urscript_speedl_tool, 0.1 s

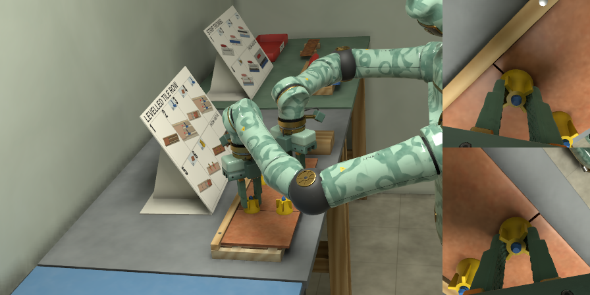R 114 741 1587, 0 100 1, 71 1 -71, 24. L -4 741 1458, 1 100 0, 95 -1 32, 24. Base. Camera 799, -4 38 92, 99 10 0

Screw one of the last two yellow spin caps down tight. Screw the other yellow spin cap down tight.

speedl(in_tool([0.000, 0.000, 0.000, -0.01, 0.01, 0.06]), a=5) # right
rq_move(220) # right
speedl(in_tool([0.000, 0.000, 0.000, 0.03, 0.00, 0.07]), a=5) # left
rq_move(220) # left
set_base([0.000, 0.000, 0.00])
